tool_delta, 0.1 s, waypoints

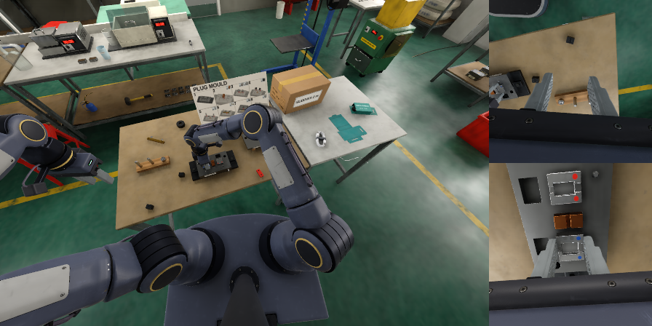R -194 730 419, 1 100 0, 34 0 -94, 34. L -451 469 209, 0 100 0, -100 0 -3, 46. Base. Camera 786, 0 86 50, 100 0 0

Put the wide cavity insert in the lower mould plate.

R500499503500500501524 L500500500500500501496 B500499500
